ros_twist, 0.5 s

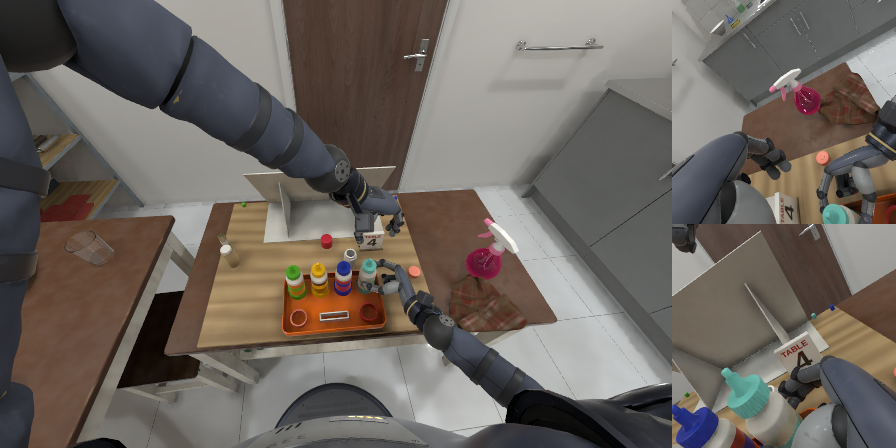R 440 -127 89, 42 83 -36, 89 -45 0, 38, tips 15 18 124, 24 71 125, 7 72 125, -10 43 56, -22 42 51. L 443 -124 273, -1 0 -100, -29 96 0, 59, tips 15 -9 124, 24 -84 125, 6 -84 125, -10 -41 67, -22 -39 60. Base. Camera 126 -7 702, 63 -6 -77, -9 -100 0

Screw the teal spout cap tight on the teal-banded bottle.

right_twist: {linear: {x: 0.000, y: 0.000, z: 0.000}, angular: {x: 0.00, y: 0.00, z: 0.00}}
right_gripper: {position: 0.023}
right_thumb: {thumb_x: 0.000, thumb_y: 0.000, thumb_z: 0.000}
right_index: {index_x: 0.000, index_y: 0.000, index_z: 0.000}
right_middle: {middle_x: 0.000, middle_y: 0.000, middle_z: 0.000}
right_ring: {ring_x: 0.000, ring_y: 0.000, ring_z: 0.000}
right_little: {little_x: 0.000, little_y: 0.000, little_z: 0.000}
left_twist: {linear: {x: 0.001, y: 0.002, z: -0.014}, angular: {x: 0.00, y: -0.01, z: 0.36}}
left_gripper: {position: 0.059}
left_thumb: {thumb_x: 0.000, thumb_y: 0.000, thumb_z: 0.000}
left_index: {index_x: 0.000, index_y: 0.000, index_z: 0.000}
left_middle: {middle_x: 0.000, middle_y: 0.000, middle_z: 0.000}
left_ring: {ring_x: 0.000, ring_y: 0.000, ring_z: 0.000}
left_little: {little_x: 0.000, little_y: 0.000, little_z: 0.000}
cmd_vel: {linear: {x: 0.000, y: 0.000}, angular: {z: 0.000}}
